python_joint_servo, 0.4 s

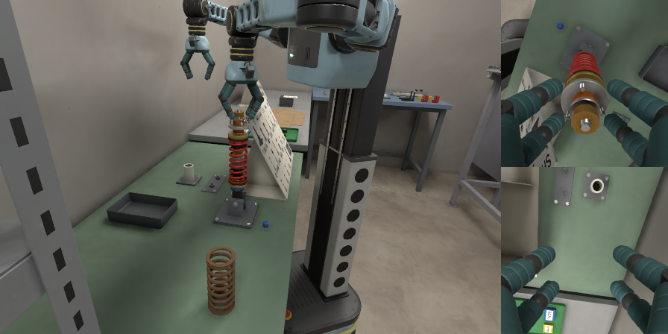R joints 116 70 -106 122 -78 92 -109, 396 -264 399, 0 0 -100, 94 -33 0, 50, tips 19 -33 131, 19 33 131, -19 33 131, -19 -33 131. L joints 97 43 -96 130 -87 86 84, 338 100 339, 1 0 -100, 100 -5 1, 38, tips 18 27 131, 19 -27 131, -19 -27 131, -19 27 131. Torso joints 808. Base. Camera 550 828 511, -29 -87 -40, -95 31 3
right.servo_j([2.016, 1.217, -1.844, 2.131, -1.368, 1.614, -1.909])
right.gripper.move(0.050)
right.move_thumb(0.019, -0.033, 0.131)
right.move_index(0.019, 0.033, 0.131)
right.move_middle(-0.019, 0.033, 0.131)
right.move_ring(-0.019, -0.033, 0.131)
left.servo_j([1.691, 0.749, -1.672, 2.269, -1.523, 1.501, 1.468])
left.gripper.move(0.038)
left.move_thumb(0.018, 0.027, 0.131)
left.move_index(0.019, -0.027, 0.131)
left.move_middle(-0.019, -0.027, 0.131)
left.move_ring(-0.019, 0.027, 0.131)
torso.move(0.808)
base.move(0.000, 0.000, 0.000)

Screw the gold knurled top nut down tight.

right.servo_j([2.017, 1.217, -1.843, 2.130, -1.367, 1.615, -1.910])
left.servo_j([1.715, 0.724, -1.687, 2.304, -1.509, 1.491, 2.417])
left.move_thumb(0.018, 0.028, 0.131)
torso.move(0.807)
